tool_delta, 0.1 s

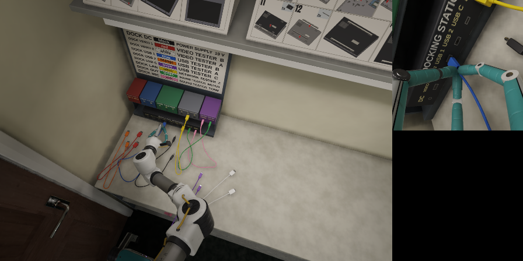R -172 1050 567, 14 51 85, -23 85 -47, 0, tips 0 -7 199, 7 3 199, -5 2 200. Base. Camera 1097, 1 88 47, 100 -1 0

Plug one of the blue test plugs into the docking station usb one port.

R500499502500500500499t500503499i494498498m507497497 B500500500
